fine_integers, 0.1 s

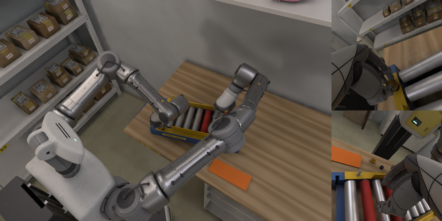R 664 -266 157, -1 0 -100, -94 34 1, 36, tips 14 24 134, 25 77 135, 7 76 135, -11 43 71. L 483 -11 103, 0 -1 -100, 41 -91 1, 9, tips 17 -37 132, 26 -61 134, 5 -63 134, -11 -44 67. Base. Camera 59 -505 1103, 41 43 -80, 59 -80 -12
66426,-26567,15662,18070,-25641,-54,3577,1426,2447,13430,2544,7653,13542,720,7635,13484,-1073,4339,7102,48266,-1068,10292,30639,6616,53,928,1650,-3660,13151,2565,-6110,13420,540,-6305,13442,-1071,-4356,6741,0,0,0

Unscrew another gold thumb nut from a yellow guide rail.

66524,-26564,15628,18064,-25630,-66,3601,1439,2387,13424,2552,7699,13536,718,7553,13476,-1074,4323,7034,48325,-1063,9252,29071,11850,18,0,1751,-5766,12396,2286,-4823,12912,543,-5082,12801,-1071,-4355,6439,2,1,0
